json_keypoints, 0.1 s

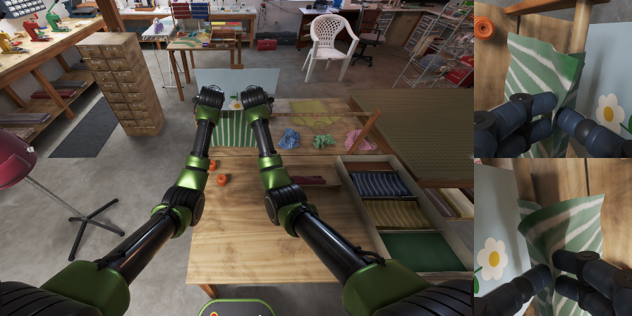R 840 -64 387, 48 -2 -87, -87 4 -48, 0, tips 0 -9 143, 12 7 145, -12 7 145. L 838 93 388, 48 3 -88, 87 5 48, 0, tips 0 11 143, 12 -5 145, -12 -5 145. Base. Head 0 48. Camera 116 0 881, 67 0 -75, 0 -100 0
{"right": {"points": [782.0, -61.3, 492.2, 848.9, -64.6, 392.1, 831.4, -63.7, 382.4], "thumb": [0.0, -9.5, 143.5], "index": [11.5, 7.5, 145.1], "middle": [-11.5, 7.5, 145.2]}, "left": {"points": [780.7, 89.5, 493.2, 847.2, 93.0, 392.9, 829.7, 92.0, 383.2], "thumb": [0.0, 10.9, 143.4], "index": [11.5, -5.3, 145.2], "middle": [-11.5, -5.2, 145.3]}, "base": [0.0, 0.0, 0.000], "head": [-0.001, 0.837]}

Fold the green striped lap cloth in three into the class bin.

{"right": {"points": [756.7, -62.6, 497.5, 819.0, -66.5, 394.6, 801.1, -65.5, 385.6], "thumb": [0.0, -7.8, 143.0], "index": [11.5, 6.8, 145.0], "middle": [-11.5, 6.2, 144.5]}, "left": {"points": [754.3, 87.2, 498.5, 816.3, 91.3, 395.3, 798.4, 90.1, 386.5], "thumb": [0.0, 9.0, 142.6], "index": [11.5, -3.8, 144.5], "middle": [-11.5, -4.4, 144.7]}, "base": [0.0, 0.1, 0.000], "head": [-0.004, 0.837]}
